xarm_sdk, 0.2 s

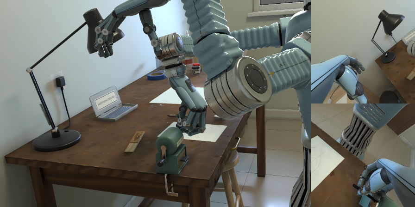R 440 157 88, 58 1 -82, -82 5 -57, 1, tips 14 75 127, 24 92 125, 7 95 125, -10 62 89, -14 64 75. L 485 352 357, 0 0 -100, -100 0 0, 108, tips 16 -23 126, 25 -155 127, 7 -155 127, -11 -156 122, -28 -156 103. Camera 84 1124 483, 40 -87 -29, -92 -39 -10
right.set_servo_cartesian([440.2, 157.4, 88.4, -144.9, 2.3, -92.1])
right.set_gripper_position(12)
right.move_thumb(13.9, 75.5, 126.9)
right.move_index(23.9, 92.4, 124.7)
right.move_middle(6.5, 94.6, 125.2)
right.move_ring(-10.0, 61.8, 89.0)
right.move_little(-14.1, 64.3, 75.0)
left.set_servo_cartesian([485.1, 351.9, 357.1, 180.0, 0.0, -90.0])
left.set_gripper_position(850)
left.move_thumb(16.1, -22.9, 126.3)
left.move_index(24.9, -155.2, 127.3)
left.move_middle(6.5, -155.1, 127.3)
left.move_ring(-11.4, -155.8, 122.5)
left.move_little(-28.0, -155.7, 103.1)

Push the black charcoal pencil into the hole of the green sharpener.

right.set_servo_cartesian([440.0, 158.7, 89.0, -144.9, 2.4, -92.1])
right.set_gripper_position(0)
right.move_thumb(14.3, 80.1, 125.5)
right.move_index(23.9, 91.2, 123.9)
right.move_middle(6.0, 90.4, 123.4)
right.move_ring(-10.1, 61.8, 88.6)
right.move_little(-14.1, 64.4, 75.5)
left.set_servo_cartesian([485.1, 351.7, 357.2, 180.0, 0.0, -90.0])
